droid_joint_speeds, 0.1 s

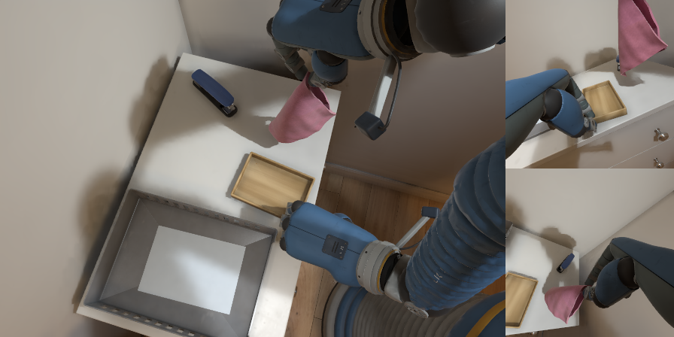R joints 116 -3 70 79 -99 -66 63, 720 165 303, 7 -20 -98, 94 34 -1, 0, tips 27 63 197, 31 88 198, 11 72 102, -18 69 91. L joints 119 -11 12 136 40 68 27, 538 252 31, 32 -4 -95, -72 -67 -22, 0, tips 27 -63 198, 31 -89 200, 11 -72 102, -19 -69 90. Torso joints 305. Camera 469 417 817, 27 -15 -95, -49 -87 0

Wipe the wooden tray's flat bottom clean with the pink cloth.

[-0.04, -0.03, 0.04, 0.02, 0.03, 0.15, -0.08, 1.00, 0.000, 0.000, 0.000, 0.000, 0.000, 0.000, 0.000, 0.000, 0.000, 0.000, 0.000, 0.000, 0.00, 0.00, 0.00, 0.00, 0.00, 0.00, 0.00, 1.00, 0.000, 0.000, 0.000, 0.000, 0.000, 0.000, 0.000, 0.000, 0.000, 0.000, 0.000, 0.000, 0.000]
